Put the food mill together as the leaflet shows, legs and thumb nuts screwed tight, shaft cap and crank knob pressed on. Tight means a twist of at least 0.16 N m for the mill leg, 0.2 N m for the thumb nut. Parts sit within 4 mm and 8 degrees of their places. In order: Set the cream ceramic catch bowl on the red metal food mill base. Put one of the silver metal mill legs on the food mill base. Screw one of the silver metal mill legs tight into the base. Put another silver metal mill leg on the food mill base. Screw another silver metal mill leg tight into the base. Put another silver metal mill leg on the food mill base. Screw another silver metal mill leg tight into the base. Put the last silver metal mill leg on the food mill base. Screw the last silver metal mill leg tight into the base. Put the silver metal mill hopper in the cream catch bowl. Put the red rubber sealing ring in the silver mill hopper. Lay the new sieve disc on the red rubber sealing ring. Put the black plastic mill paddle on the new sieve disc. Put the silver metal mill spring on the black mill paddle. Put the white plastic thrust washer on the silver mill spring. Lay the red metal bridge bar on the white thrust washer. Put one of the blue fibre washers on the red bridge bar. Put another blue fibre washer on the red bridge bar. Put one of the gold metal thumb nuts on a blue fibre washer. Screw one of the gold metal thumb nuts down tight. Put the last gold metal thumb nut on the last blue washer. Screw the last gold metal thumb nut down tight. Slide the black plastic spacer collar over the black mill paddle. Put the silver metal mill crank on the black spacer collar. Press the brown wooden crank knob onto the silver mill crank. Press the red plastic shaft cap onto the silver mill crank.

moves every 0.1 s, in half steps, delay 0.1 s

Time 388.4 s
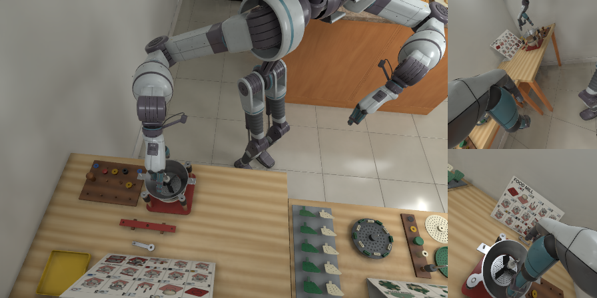C560 R452725352500600501490501400084t522487652i522630653m509554592e441703485 L649723415498600500579501562023t521472653i522412654m509446593e738679521

R470498506500500494500t499507501i499495502
R441496509498502489500t500510501i500492502
R412494505496502483500t500511500i500490501
R394492496495502479500t500511500i500490500
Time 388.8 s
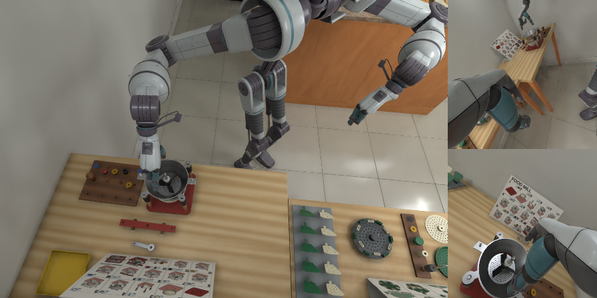C560 R445724353505600501490501401071t522495653i521621655m509554592e441703487 L650723415498600500579501562023t521472653i522412654m509446593e738679521

R389494476493500478500t500511500i500493499
R397500456493500478500t500511500i500493499
R409512435495502479500t500511500i500492500
R425526424495502479500t500511500i500490500
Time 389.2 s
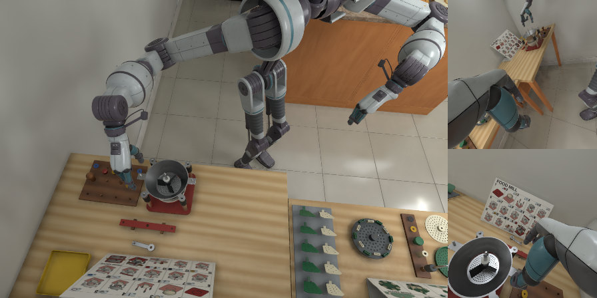C560 R425724347521598497490499401052t522509653i522610655m509554592e439703477 L649723415498600500579501562023t521472653i522412654m509446593e738679521

R444544418495502481500t500510500i500489500
R461560418495502481500t500510500i500489500
R476576424495502481500t500509500i500489500
R488586431495502481500t500508500i501489500
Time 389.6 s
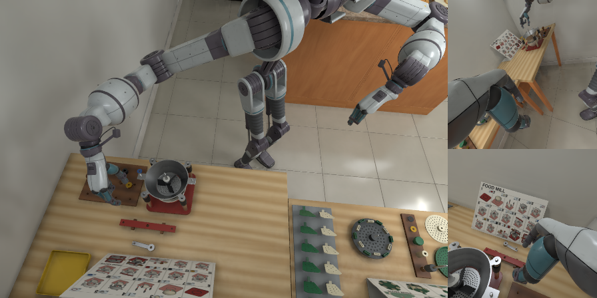C560 R415733331536593494489498401033t522522653i521597655m509554592e438707460 L649723415498600500579501562023t521472653i522412654m509446593e738679521

R499594442495502481500t500498500i500498500
R506592451494502483500t500503499i500495499m500500498
R507582464495502485500t500499500i500498500m500500501
R508564473496502488500t500504500i501495500m500500501
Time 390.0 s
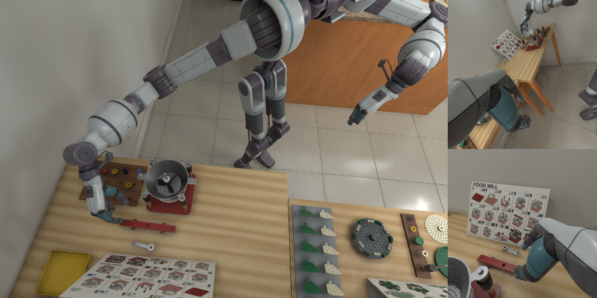C560 R415751320549587491488496401026t522525653i522590654m509554592e444715448 L649723415498600500579501562023t521472653i522412654m509446593e738679521

R507542483497502492500t500503500
R506526490t500501500i500499500
Rt500505499i500496499m500500498
R501502498500500500500t500502500i499500500m500501500
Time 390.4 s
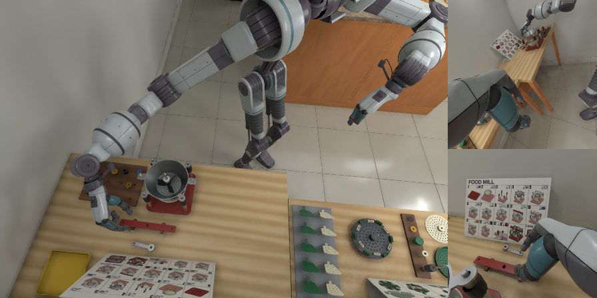C560 R417759317553584489487495401022t522528653i523587655m509554593e446718445 L649723415498600500579501562023t521472653i522412654m509446593e738679521

Ri500498500
Rt500503500i500496500m500500497
Rt500499500i500500501m500500501
R513510501t500499500i500502500
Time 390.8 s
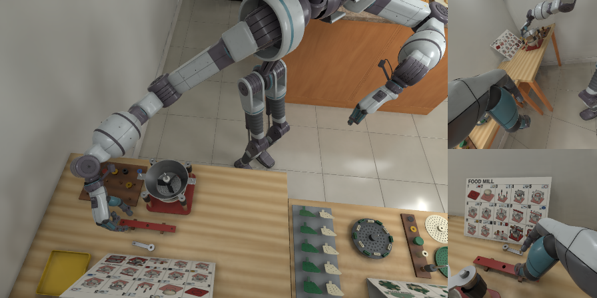C560 R417759316553584489487495401017t522531653i523583654m509555591e446718445 L649723415498600500579501562023t521472653i522412654m509446593e738679521

R534524500
R551538501
R556544500498500499500
R542550501
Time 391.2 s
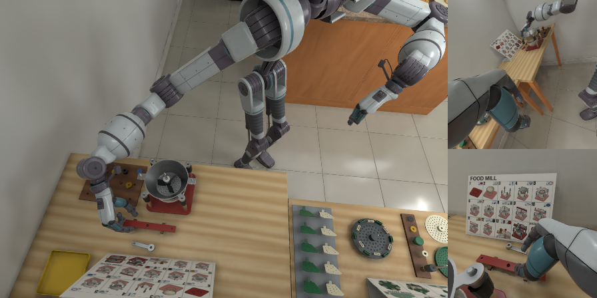C560 R424764317553584489487495401020t522530653i523586654m509555593e449723448 L649723415498600500579501562023t521472653i522412654m509446593e738679521

R523558501
R506552500
R502542501
R500522500
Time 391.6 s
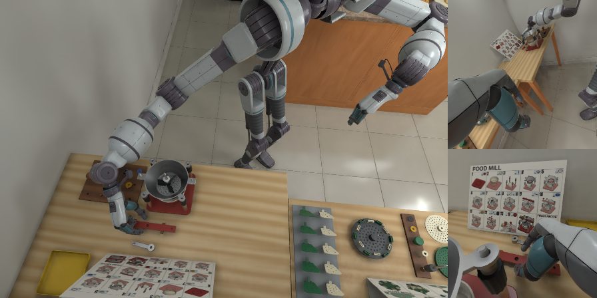C560 R429774317553584489487495401020t522530653i523586654m509555593e453727447 L649723415498600500579501562023t521472653i522412654m509446593e738679521

R500510500
hold
hold
Ri500501500
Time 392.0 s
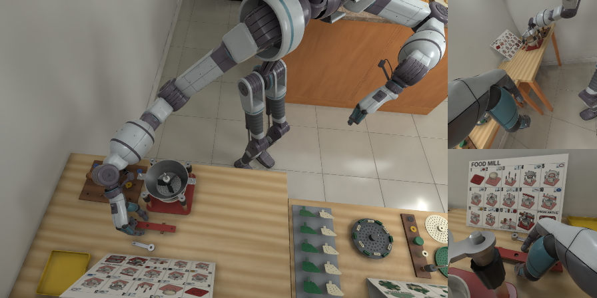C560 R429776317553584488487494401020t522530653i523586654m509555593e454727447 L649723415498600500579501562023t521472653i522412654m509446593e738679521

Rt500503500i500498500
R500500500503500499500t500504500i500496500
hold
R500498500t499503500i500496500
Rt499503500i500496500
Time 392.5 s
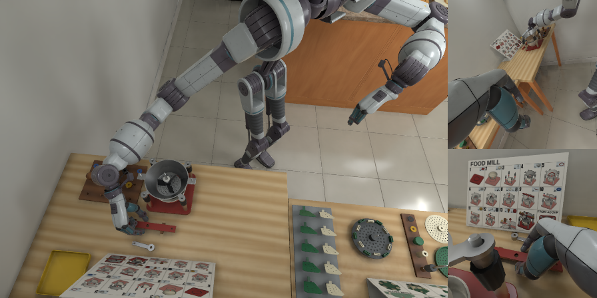C560 R429776317554584489487496401014t522534653i523583655m509555593e453727447 L649723415498600500579501562023t521472653i522412654m509446593e738679521

Rt500503500
Rt500503500i500496500
Rt500503500i500501500
Rt501506498i501493498m500500498
Rt502514496i503485495m500499496
Rt502521493i504477492
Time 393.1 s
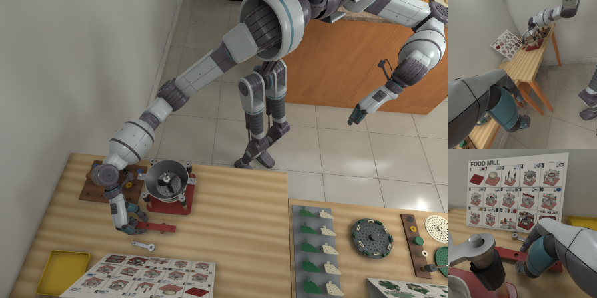C560 R429776317554584489487496401009t521537653i523579654m509555592e453727447 L649723415498600500579501562023t521472653i522412654m509446593e738679521

R500496500i503479493m500500496
R500488500m500500496
R501478498t503520494m500500496
R503466499m500500496
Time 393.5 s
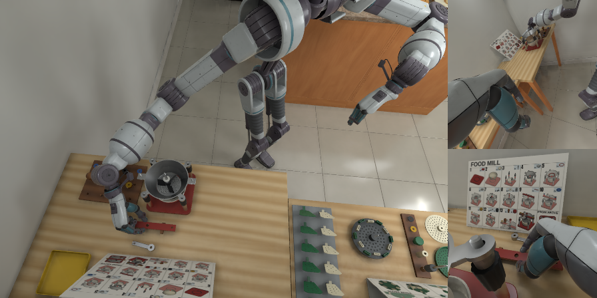C560 R429775317554584489487496401008t520538652i523578654m509554587e453726447 L649723415498600500579501562023t521472653i522412654m509446593e738679521

R509448493m500500496
R519428484
R529412475499498497500m500500496
R536404473
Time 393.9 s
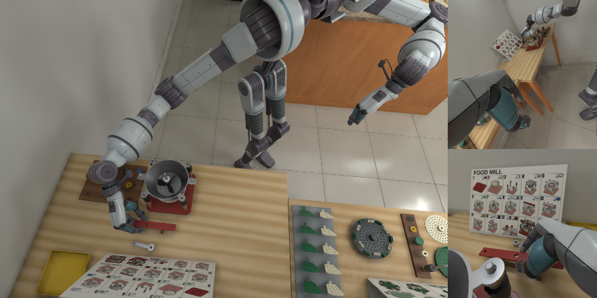C560 R431763314554584489487495401008t520538652i523578654m509554583e450723448 L649723415498600500579501562023t521472653i522412654m509446593e738679521

R540400479
R545398490501498498500m500501498
R548404508e480476518
R550410530500498496500e484480537
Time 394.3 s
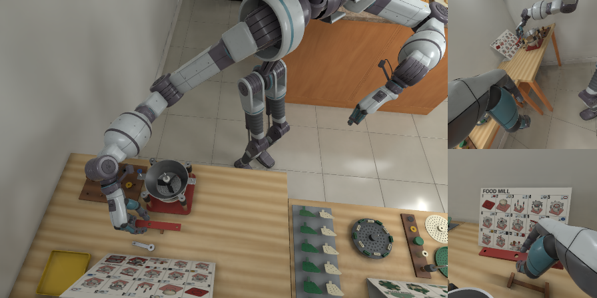C560 R439743311554583490488496401008t520538652i523578654m509555579e446718448 L649723415498600500579501562023t521472653i522412654m509446593e738679521

R541424559e492490559
R530438583500498496500e502500572
R514456598
R500464605
